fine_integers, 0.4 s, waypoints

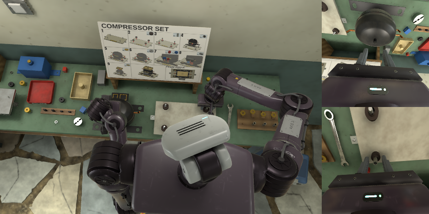R 428 -120 47, 0 0 -100, 0 100 0, 38. L 359 310 211, 41 0 -91, 0 100 0, 44. Base. Camera -20 76 1339, 32 2 -95, 6 -100 0
42773,-12027,4731,75,-31381,7,3823,35901,31045,21132,-30,27229,-15,4432,0,0,0

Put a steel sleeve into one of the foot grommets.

42847,-12022,2969,72,-31385,4,3823,35893,31031,21119,-33,27230,-25,4432,25,2,0
